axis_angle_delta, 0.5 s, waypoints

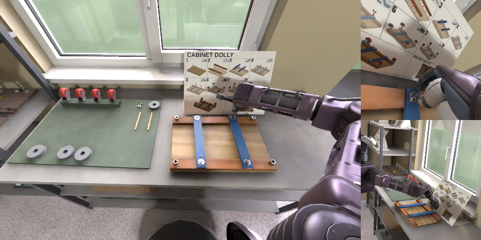R 508 -376 83, 1 1 -100, 70 -71 0, 12, tips 9 29 103, 19 53 105, 5 54 105, -9 34 53, -18 33 48. Base. Head -15 49. Camera 127 -24 559, 63 -17 -76, -26 -97 0

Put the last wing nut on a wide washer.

position: 1.0 4.9 2.3; rotation: -0.04 0.01 1.00 16.1; gripper: 2.8; thumb: 0.4 -1.0 0.1; index: 0.0 0.6 0.0; middle: 0.0 0.5 0.0; ring: 0.0 0.0 0.2; little: 0.1 0.0 0.2
base: 0.0 0.0 0.0
head: 0.1 0.0
